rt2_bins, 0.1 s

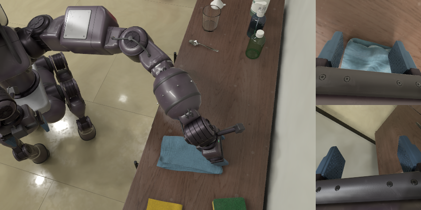R 588 75 955, 0 0 -100, 0 100 0, 94. L 887 601 828, 23 43 -88, 89 -47 0, 80. Camera 1108 295 1691, -48 20 -85, 47 88 -5

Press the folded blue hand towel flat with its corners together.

0 128 128 128 128 128 128 0 127 127 135 130 127 126 38
